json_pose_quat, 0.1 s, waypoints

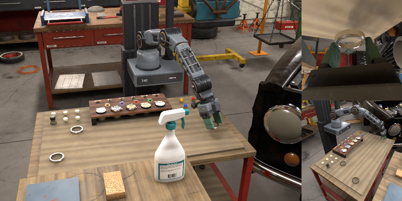R 734 156 88, 38 24 -89, -56 83 -1, 59. Base. Camera 1904 -407 845, -87 20 -45, 23 97 0
{"arm": {"position": [0.734, 0.156, 0.088], "rotation": [0.222, -0.286, 0.930, 0.061], "gripper": 0.059}, "base": [0.000, 0.000, 0.000]}

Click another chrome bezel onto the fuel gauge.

{"arm": {"position": [0.666, 0.116, 0.109], "rotation": [0.207, -0.409, 0.884, 0.090], "gripper": 0.046}}
